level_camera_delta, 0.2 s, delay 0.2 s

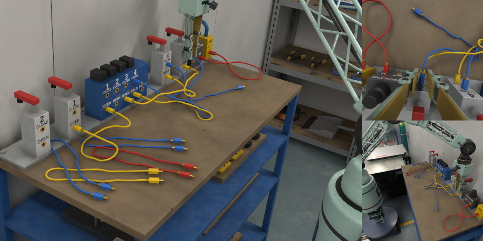R 99 710 1847, 0 100 0, -52 0 -85, 24. Base. Camera 823, 4 48 87, 100 -9 0

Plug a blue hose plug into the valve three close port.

R504492498500500500500
